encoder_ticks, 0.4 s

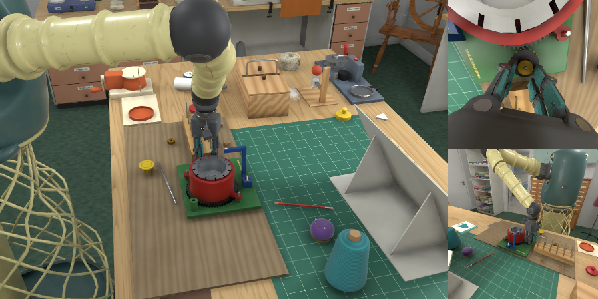R joints 108 38 39 118 -95 -49 20, 609 -190 67, 0 0 -100, -81 58 0, 33. Torso joints 843. Base. Camera 219 -1276 919, 31 75 -58, 92 -38 0
3281,2486,2493,3388,968,1492,2274,33,843,0,0,2048

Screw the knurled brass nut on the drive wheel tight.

3291,2475,2474,3400,963,1507,1887,33,845,0,0,2048
